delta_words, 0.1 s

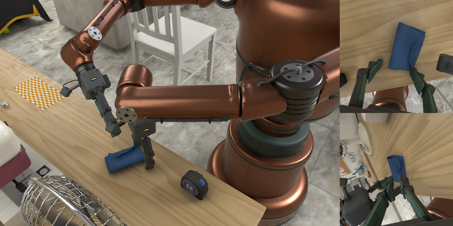R -174 647 584, 45 58 -68, -32 82 49, 19. L -87 698 533, 0 100 0, -42 0 91, 85. Camera 1466, -1 71 71, 100 1 0

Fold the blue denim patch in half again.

R right 0 L up 8 near 1 tipnear 1 tipright 1 close 1
